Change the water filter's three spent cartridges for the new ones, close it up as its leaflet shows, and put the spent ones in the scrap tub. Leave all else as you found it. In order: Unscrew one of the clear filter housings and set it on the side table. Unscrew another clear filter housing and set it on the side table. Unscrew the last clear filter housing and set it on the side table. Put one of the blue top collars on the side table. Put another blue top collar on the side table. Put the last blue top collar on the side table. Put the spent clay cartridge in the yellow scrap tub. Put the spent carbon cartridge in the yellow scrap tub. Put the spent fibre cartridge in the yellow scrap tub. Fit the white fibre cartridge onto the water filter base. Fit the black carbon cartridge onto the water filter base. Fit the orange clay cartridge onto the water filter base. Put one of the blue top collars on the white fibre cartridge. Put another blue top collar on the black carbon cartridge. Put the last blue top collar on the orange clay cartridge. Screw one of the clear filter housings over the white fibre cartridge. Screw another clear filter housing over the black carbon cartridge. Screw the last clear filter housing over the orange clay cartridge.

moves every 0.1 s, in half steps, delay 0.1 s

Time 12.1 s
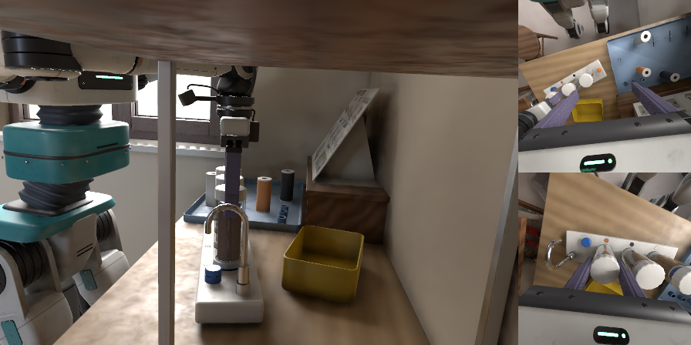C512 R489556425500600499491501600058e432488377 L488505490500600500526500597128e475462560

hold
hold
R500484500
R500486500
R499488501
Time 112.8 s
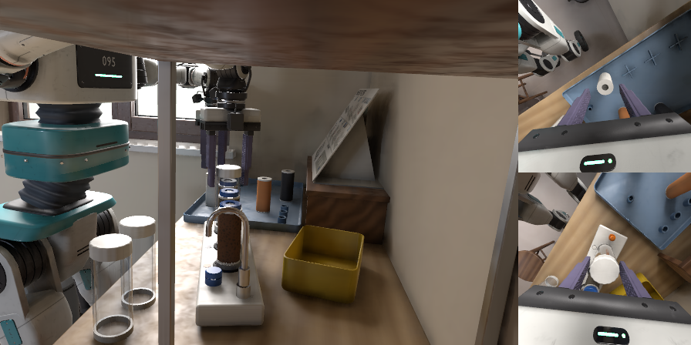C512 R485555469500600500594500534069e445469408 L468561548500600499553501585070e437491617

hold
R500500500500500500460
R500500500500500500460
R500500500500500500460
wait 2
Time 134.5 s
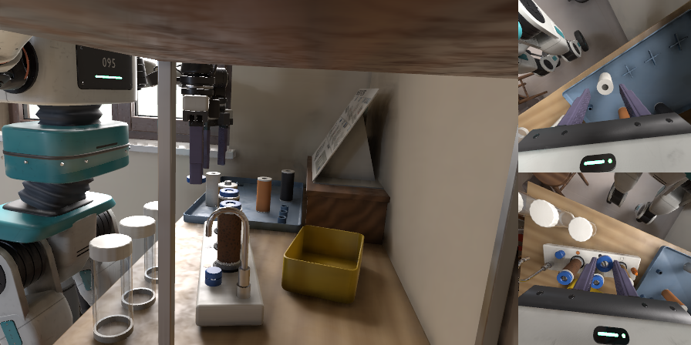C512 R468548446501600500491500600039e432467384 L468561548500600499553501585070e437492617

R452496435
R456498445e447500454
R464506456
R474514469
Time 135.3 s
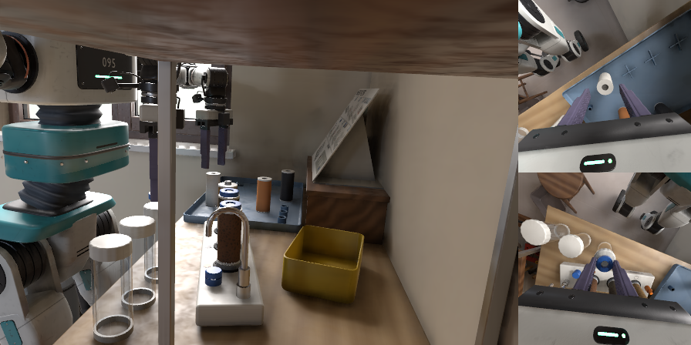C512 R455553429500600500491500600039e415470367 L468561548500600499553501585070e437492617

R501514501
R501510501
hold
hold
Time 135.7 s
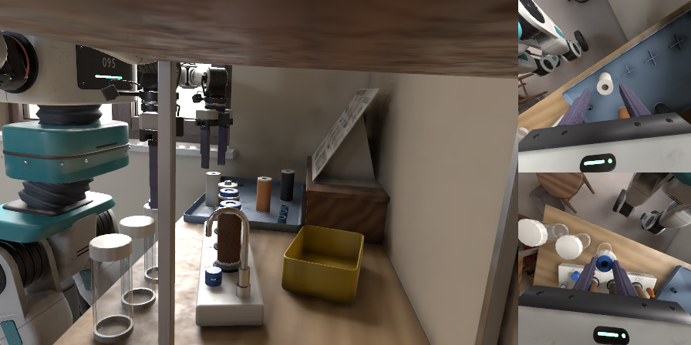C512 R455556429500600500491500600039e416472367 L468561548500600499553501585070e437492617

hold
R500500500500500500514
R500500500500500500513
hold
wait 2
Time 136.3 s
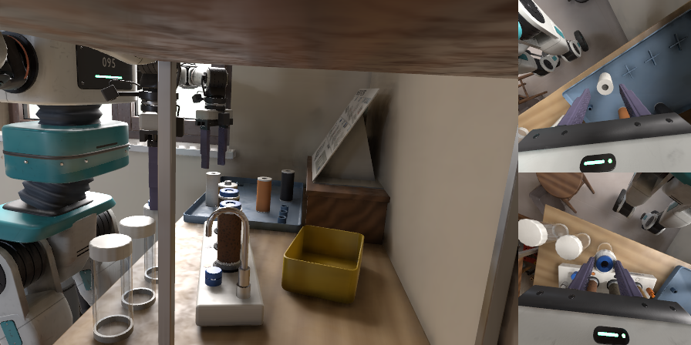C512 R455556429500600500491500600053e416472367 L468561548500600499553501585070e437492617

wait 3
R499492499
R499482499
R501470501
R506462503e496478504
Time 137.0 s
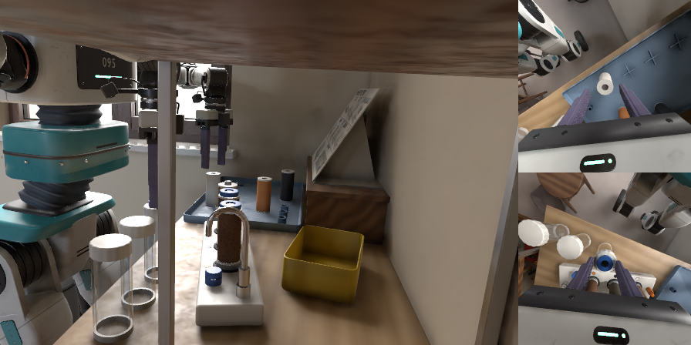C512 R454554429500600500491500600052e415472367 L468561548500600499553501585070e437492617

R511464506
R523472511
R535484518
R548492525
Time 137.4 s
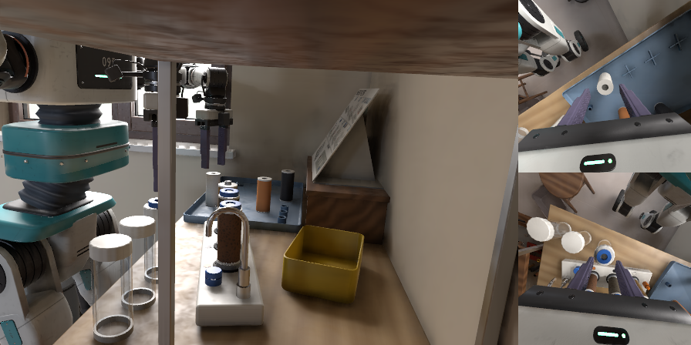C512 R457547430500600500491500600052e416468369 L468561548500600499553500585070e437491617

R562498534
R572498541
R575500544
R572500541e547500555
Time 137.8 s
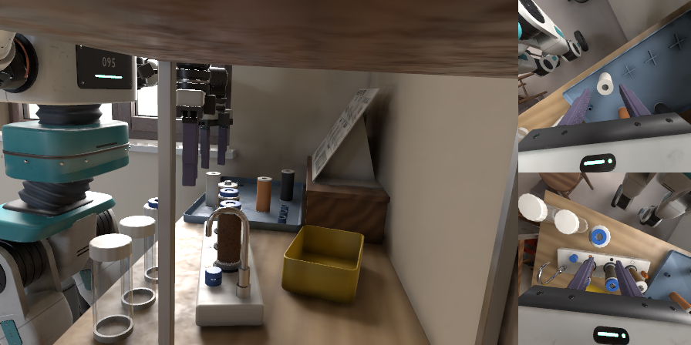C512 R470546437499600499491500600052e427467378 L468561548500600499553500585070e437491617

R562500534
R551502528
R535512518
R524520510
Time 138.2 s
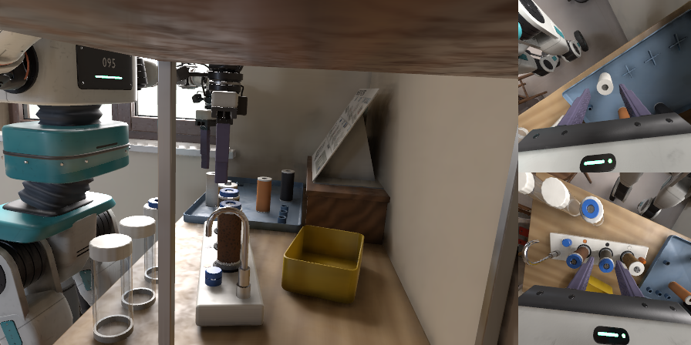C512 R484546445499600499491500600052e436468389 L468561548500600499553500585070e437492617

R513522504
R504520501
R501512499
hold
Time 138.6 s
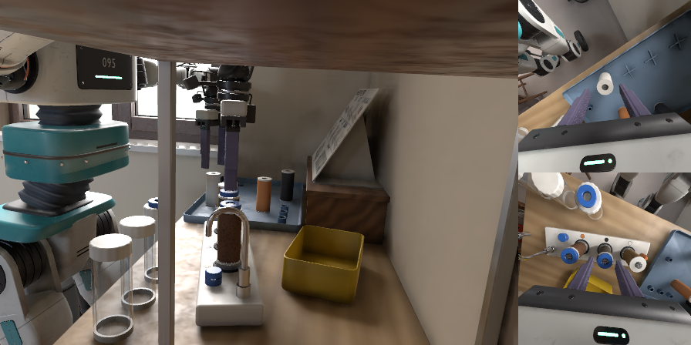C512 R487550446500600500491500600052e438471391 L468561548500600499553500585070e437492617

R500500500
hold
hold
R500506500
R500514500
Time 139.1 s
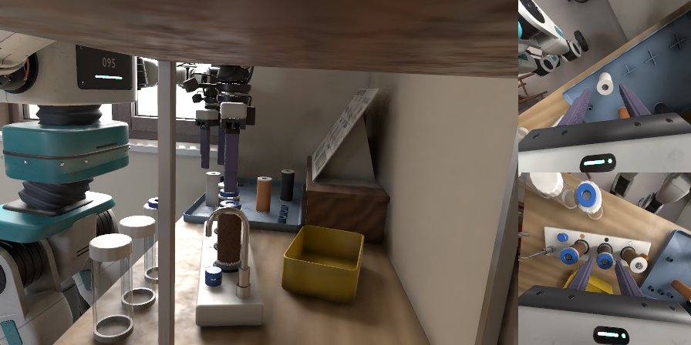C512 R487551446500600500491500600052e438471391 L468561548500600499553501585070e437492617

R501518501
R501514501
R500508500
hold
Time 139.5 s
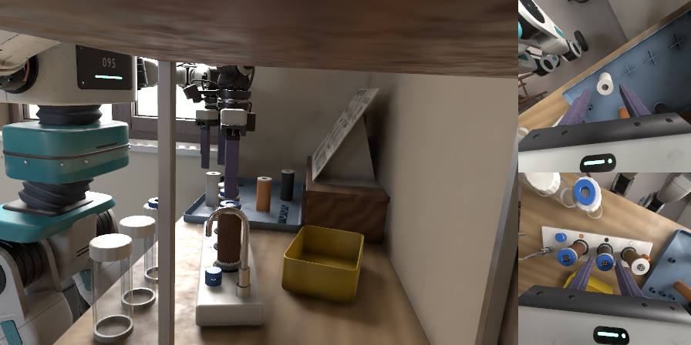C512 R487554446500600500491500600052e439473391 L468561548500600499553501585070e437492617

hold
hold
R500500500500500500495
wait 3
R500500500500500500495
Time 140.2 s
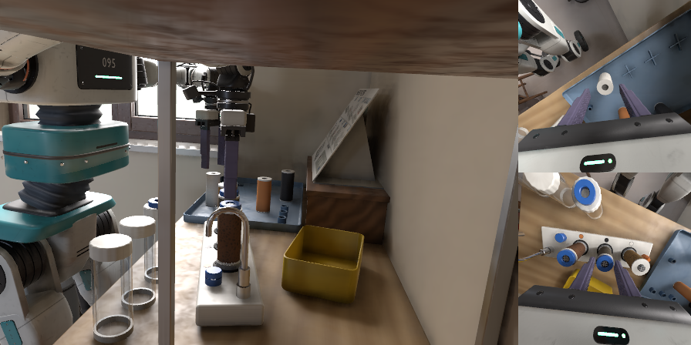C512 R487554446500600500491500600047e439473391 L468561548500600499553501585070e437492617

hold
R500500500500500500495
hold
R500500500500500500495
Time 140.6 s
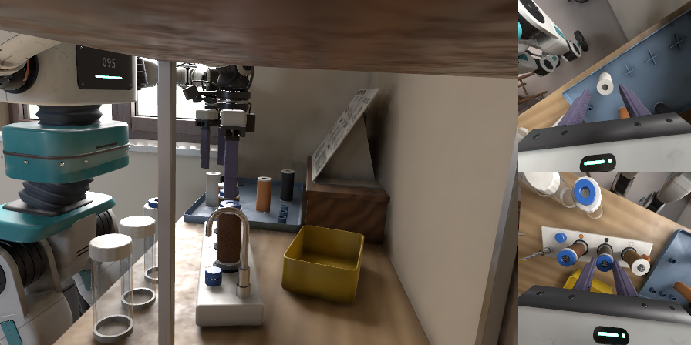C512 R487554446500600500491500600039e439473391 L468561548500600499553501585070e437492617

hold
R500500500500500500495
hold
hold
R501498501
hold
R500498500
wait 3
R499492501
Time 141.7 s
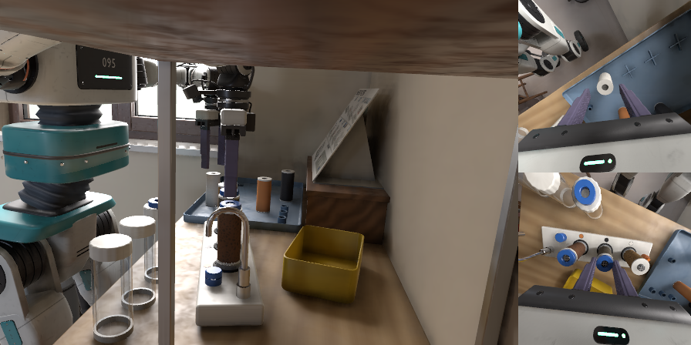C512 R487554446500600500491500600039e439473391 L468561548500600499553501585070e437492617

R499482501e499486501
R499474499
R496470496
R490472490
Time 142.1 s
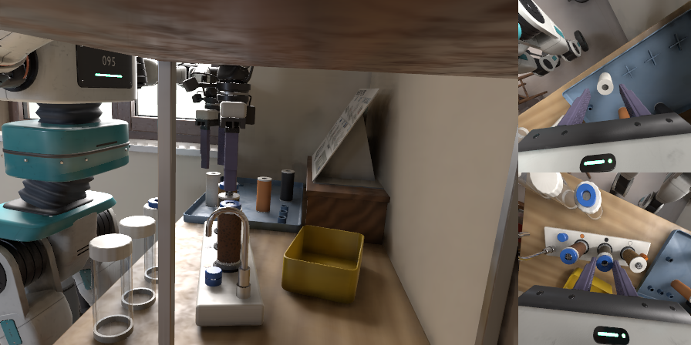C512 R487550446500600500491500600039e439471391 L468561548500600499553501585070e437491617

R483478480
R472490469
R460498455e463492455
R450500442
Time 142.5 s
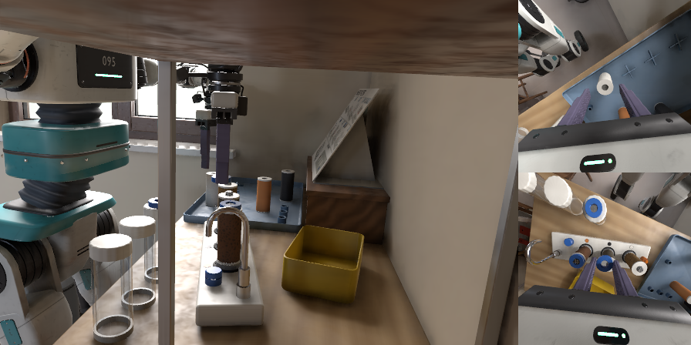C512 R483546442500600500491500600039e435469386 L468561548500600499553501585070e437491617

R443500435
R439500431500500503500
R436500428
R437500430e425506445
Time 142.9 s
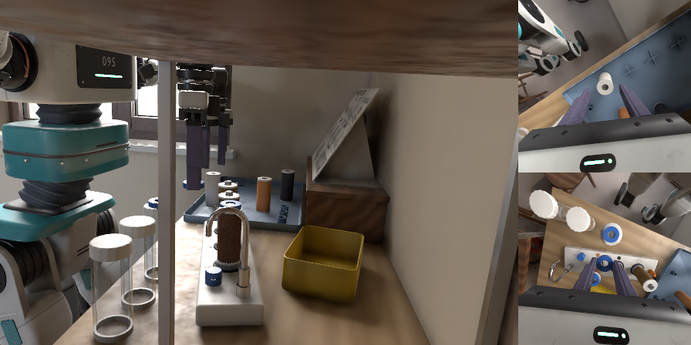C512 R469546427500600500491500600039e422469372 L468561548500600499553501585070e437491617

R440500432
R445500439
R452502446
R463510458
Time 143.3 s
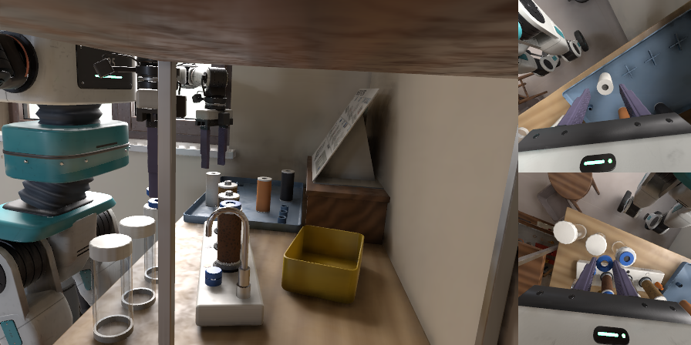C512 R457546413500600500491500600039e405472361 L468561548500600499553501585070e437491617

R473520470
R483530483
R491536492
R497532497e499506499
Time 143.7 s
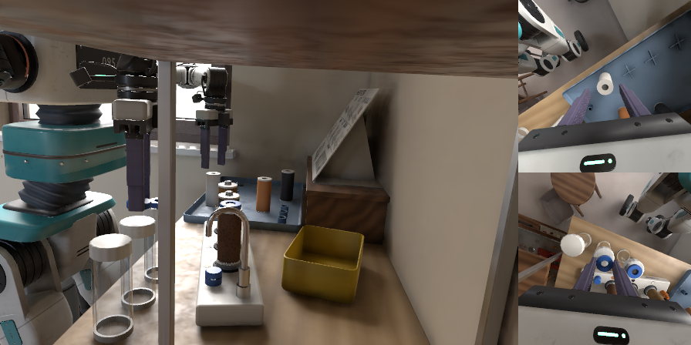C512 R451551407499600500491500600039e397476357 L468561548500600499553501585070e437491617

R499522499 Le501494499
R500514500
R500512500
hold
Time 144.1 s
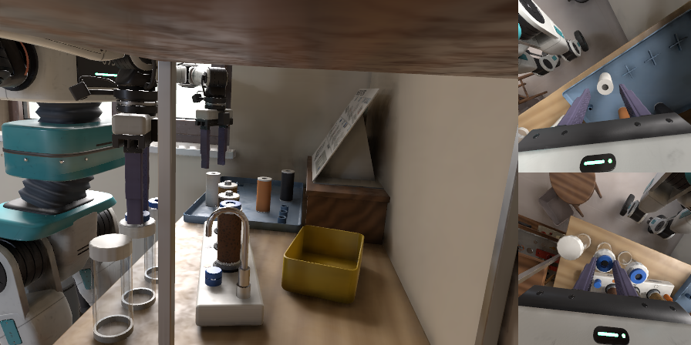C512 R451556407499600500491500600039e397476356 L468561548500600499553501585070e437491617

R500502500
hold
hold
R500502500500500500514
R500502500500500500513
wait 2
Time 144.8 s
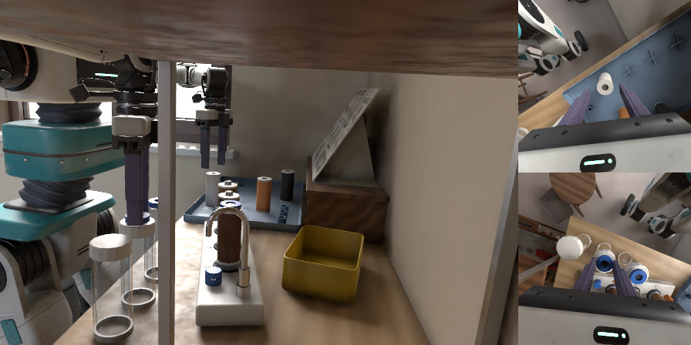C512 R451556407499600500491500600039e397476356 L468561548500600499553501585070e437491617

R500502500
hold
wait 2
R500492500
R500480500
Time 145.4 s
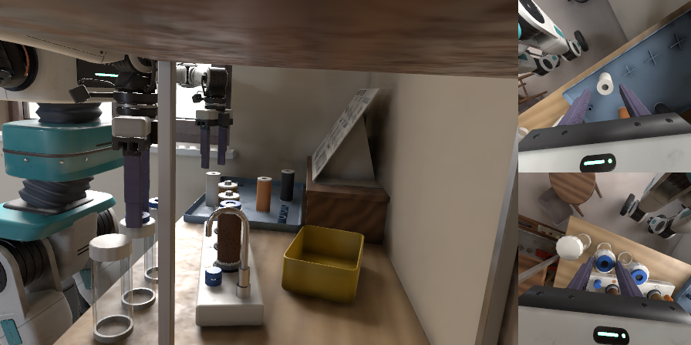C512 R451556407499600500491500600052e397476356 L468561548500600499553501585070e437491617

R503466500
R504460501
R513464507
R528472514
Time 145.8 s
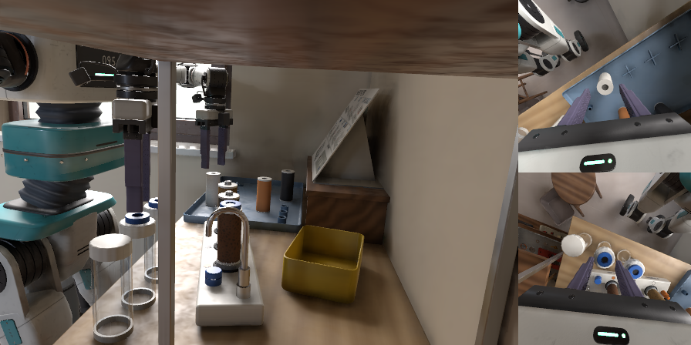C512 R452549407500600500491500600052e396475357 L468561548500600499553501585070e437491617

R547484521
R560492528
R572498535
R581502541
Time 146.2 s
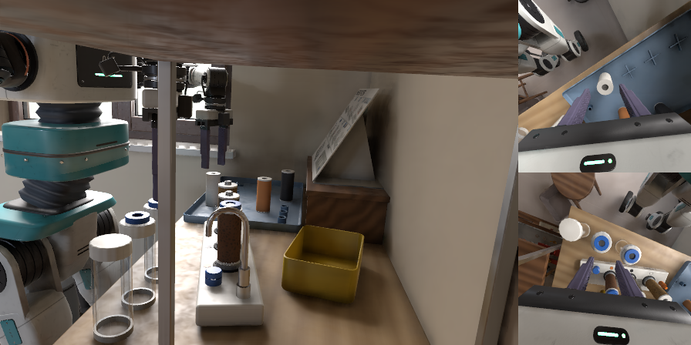C512 R463545412499600500491500600052e406471361 L468561548500600499553500585070e437491617

R584502541
R581502538e564494552
R569502532
R558502527
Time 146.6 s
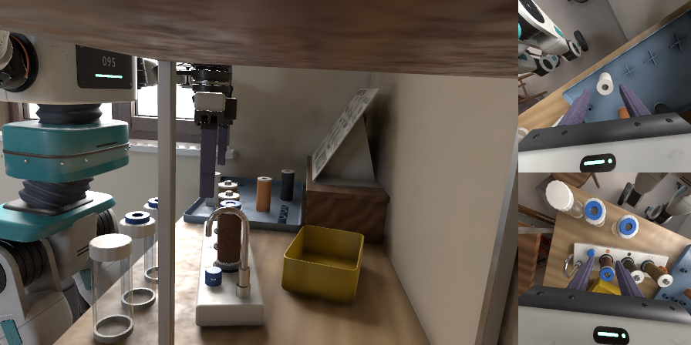C512 R480546421498600500491500600052e422470372 L468561548500600500553500585070e437491617

R542510517
R530518510
R517522506
R507520501
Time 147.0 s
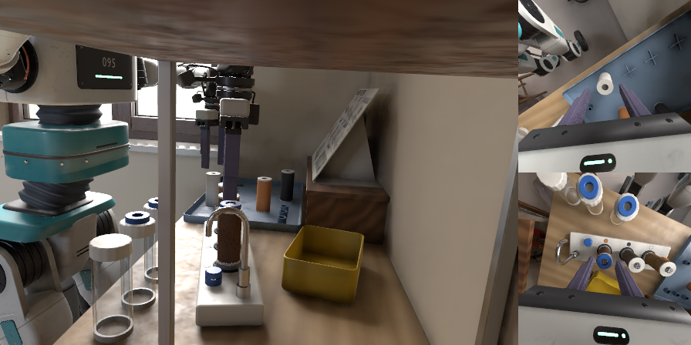C512 R489549424499600500491500600052e430472379 L468561548500600499553500585070e437491617

R501512499
hold
hold
R501506499
R501512499
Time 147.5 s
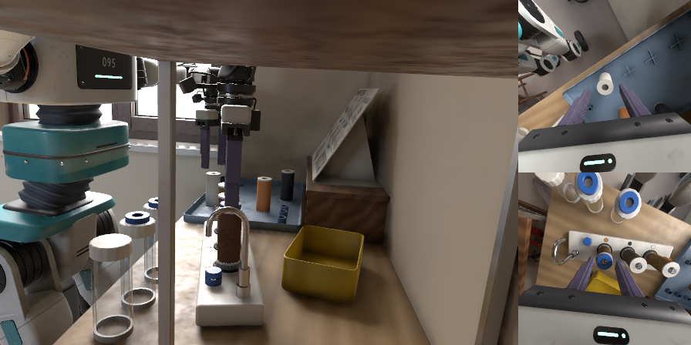C512 R489551424499600500491500600052e431473379 L468561548500600499553501585070e437492617

R500516497
R499514499
R499510499
hold
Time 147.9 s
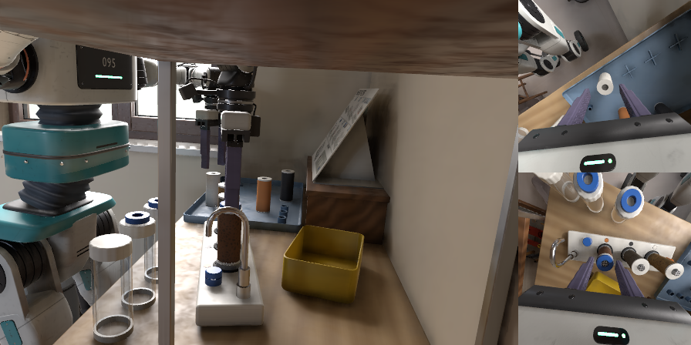C512 R489554424499600500491500600052e431474379 L468561548500600499553501585070e437492617

hold
hold
R500500500500500500495
hold
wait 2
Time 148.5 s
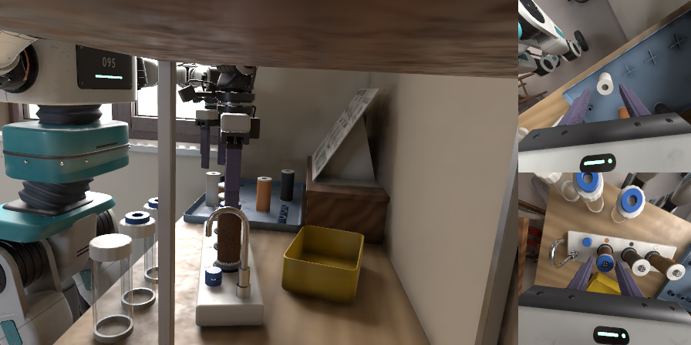C512 R489554424499600500491500600049e431475379 L468561548500600499553501585070e437492617

R499500501500500500495
hold
R500498500500500500495
hold
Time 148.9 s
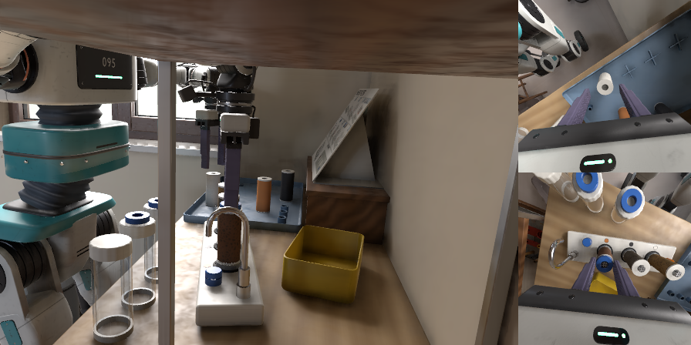C512 R489554424499600500491500600039e431475379 L468561548500600499553501585070e437492617

R500500500500500500495
hold
R500500500500500500495
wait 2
R500492500
R500482500
R500472497e494482500
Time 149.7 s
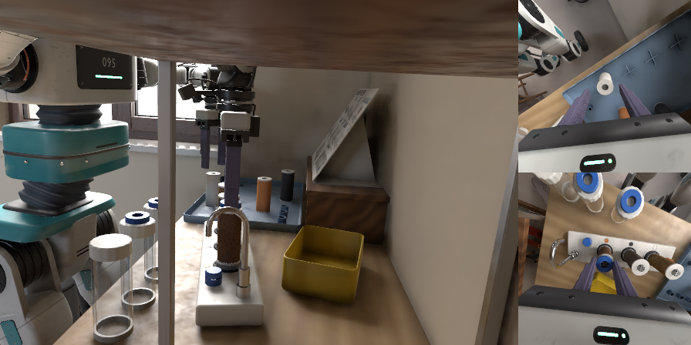C512 R489553424499600500491500600039e431474379 L468561548500600499553501585070e437492617

R499464496
R491462492
R482468485
R470480473
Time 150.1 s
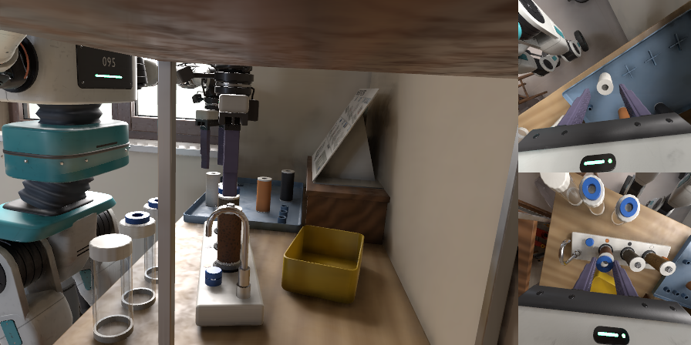C512 R488545422500600500491500600039e429471378 L468561548500600499553501585070e437491617

R457492461
R445498448
R436498439e430502448
R430498434
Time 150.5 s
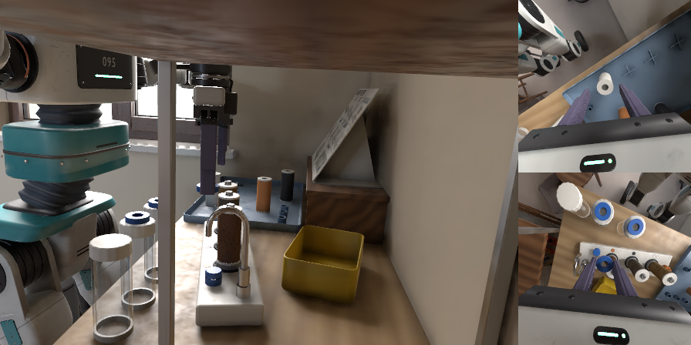C512 R477544413500600500491500600039e419470370 L468561548500600499553501585070e437491617

R428498431
R428500431
R429502432e412518464
R433504437
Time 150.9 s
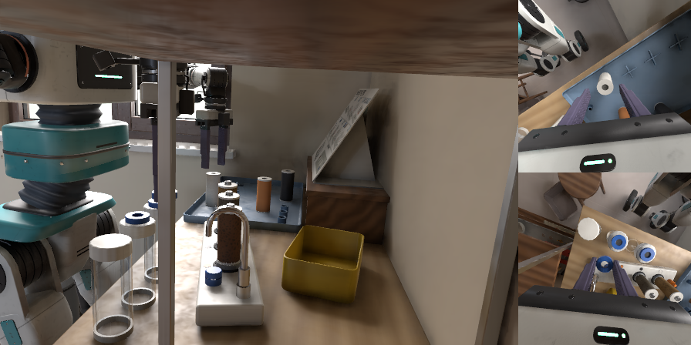C512 R462543398500600500491500600039e401474359 L468561548500600499553501585070e437491617

R442504442
R453514454
R466526466
R480538477
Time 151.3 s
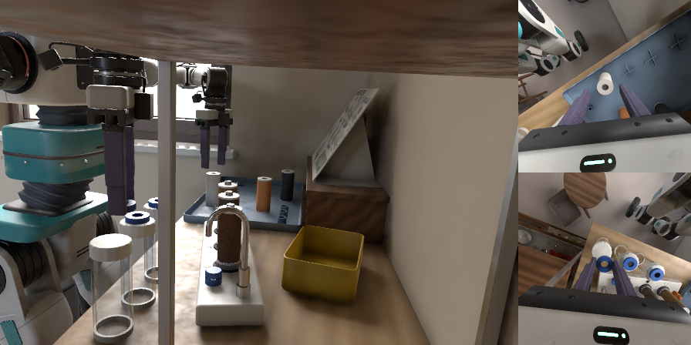C512 R450546387500600500491500600039e384479353 L468561548500600499553501585070e437492617

R489544489
R496538496
R499526499
R500516500
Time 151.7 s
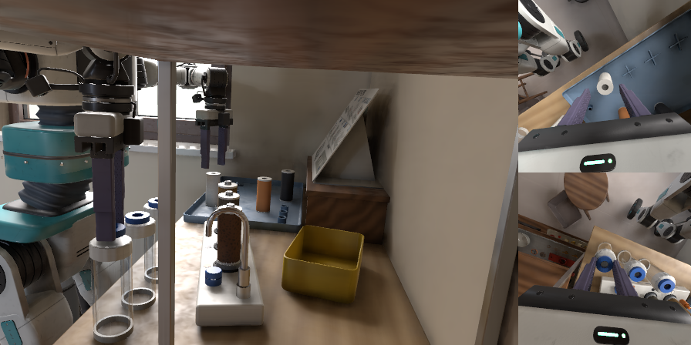C512 R448554384499600500491500600039e380483352 L468561548500600499553501585070e437492617

R500512500
R500506500
hold
hold
R500500500500500500514
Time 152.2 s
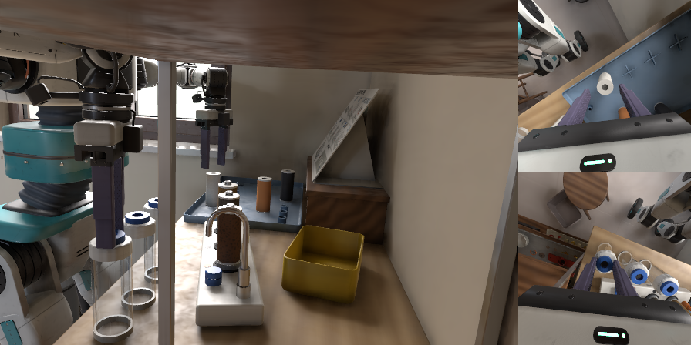C512 R448556384499600500491500600039e380484352 L468561548500600499553501585070e437492617

R500500500500500500513
hold
hold
hold
hold
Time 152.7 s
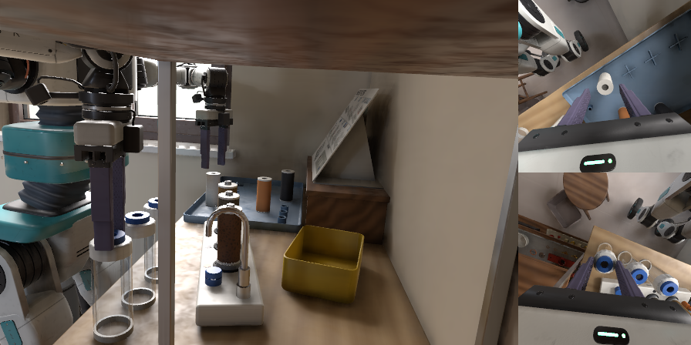C512 R448556384499600500491500600052e380484352 L468561548500600499553501585070e437492617

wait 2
R500492500
R500480500
R500464500e494486500
R500450503
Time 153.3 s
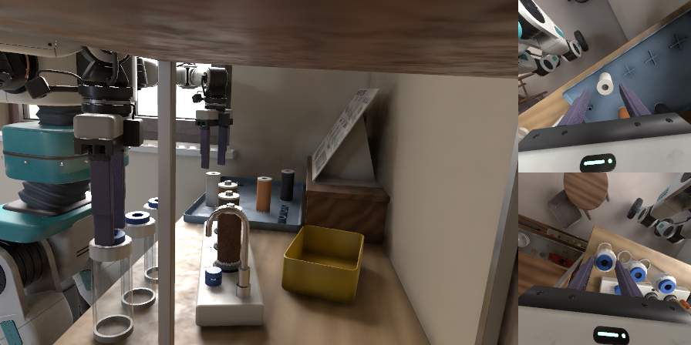C512 R448553384500600500491500600052e380483352 L468561548500600499553501585070e437492617

R507448507501500499500
R514454511500500497508
R524468521500502494500
R534480531500502492500
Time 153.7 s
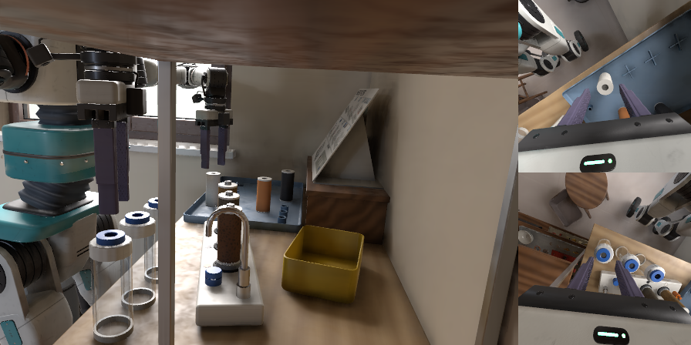C512 R450543386501600500492500600052e381480353 L468561548500600499553501585070e437491617

R550492544501502487500
R561500555501504484500
R567502563500504483500e554476517
R570502566501504482500 Le501494499
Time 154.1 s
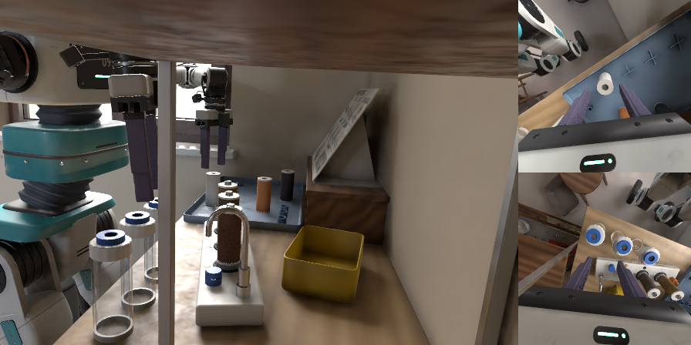C512 R461541397511599500494501600060e389476355 L468561548500600499553500585070e437491617

R570502566503504480500
R570502566503504480500
R571500565503504480500
R570500561501504482500
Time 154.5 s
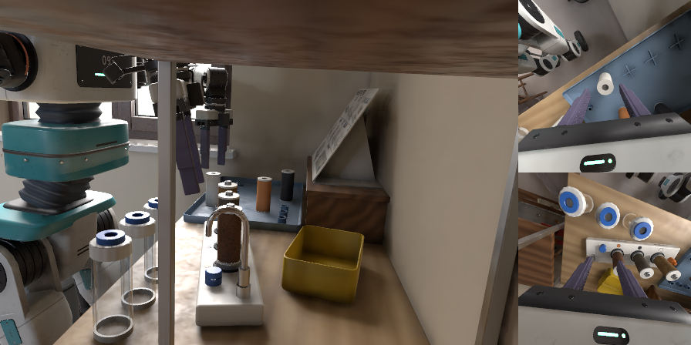C512 R477542411524597500497501600060e403471360 L468561548500600499553500585070e437491617

R557508551501504484500
R544518541501502487500
R533530530501500490500
R521540521500500492500e521510513
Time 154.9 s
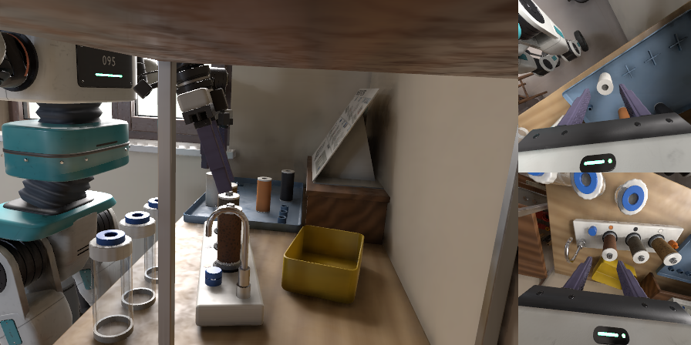C512 R488544422534594500500500600060e414471366 L468561548500600499553500585070e437491617

R510550510
R506550503
R501540499
R500526500
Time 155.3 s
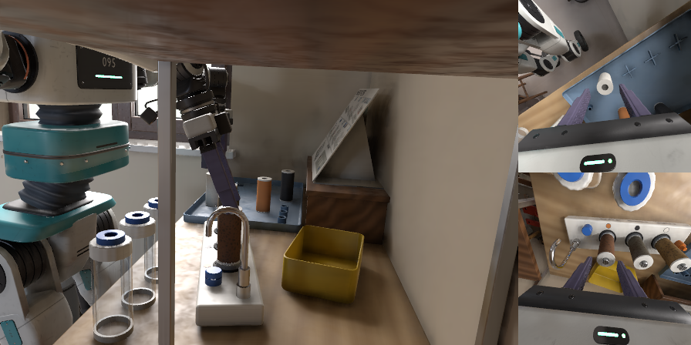C512 R491555424537593500500501600060e418474368 L468561548500600499553500585070e437491617

R499512501
hold
hold
R500504500
R501510501
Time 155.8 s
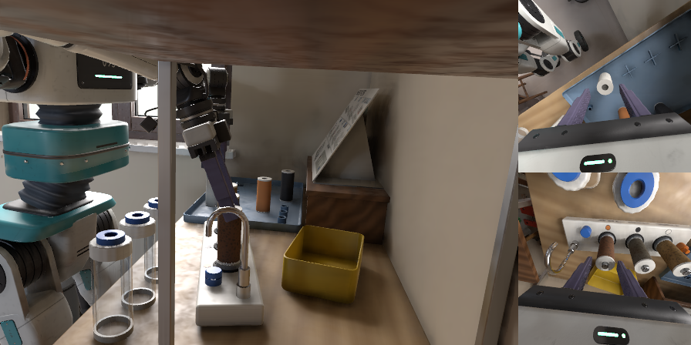C512 R490557424537593500500500600060e419476368 L468561548500600499553501585070e437491617

R503516503
R501520504
R500518503
R500512500
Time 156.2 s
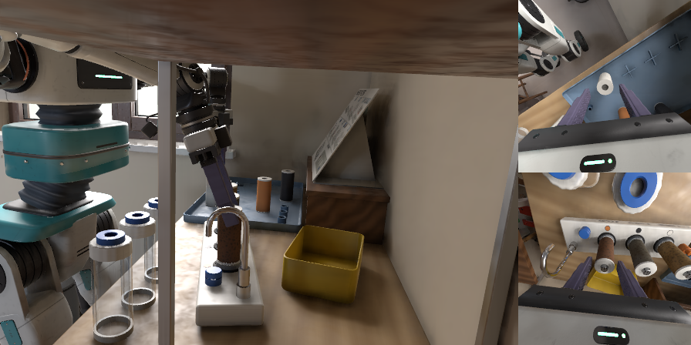C512 R491560424537593500500500600060e420478368 L468561548500600499553501585070e437491617

R500506500
hold
hold
hold
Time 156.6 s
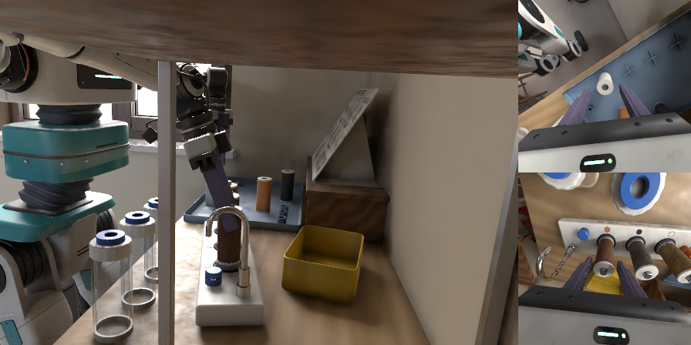C512 R491562424537593500500500600060e421478368 L468561548500600499553501585070e437491617

R500500500500500500495
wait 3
R500500500500502500495
hold
R500500500500500500495
